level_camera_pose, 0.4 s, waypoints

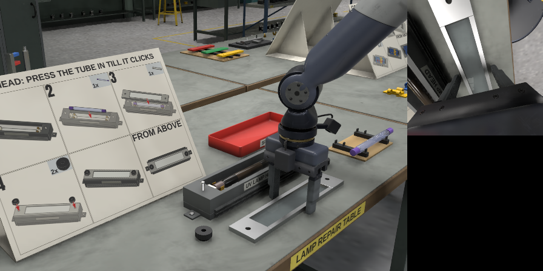R 170 452 797, 0 100 0, 71 0 -70, 74. Base. Camera 1316, 0 37 93, 100 0 0
R542613449500600500571500430074 B500500500

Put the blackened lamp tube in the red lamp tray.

R542599450500600500571500430074
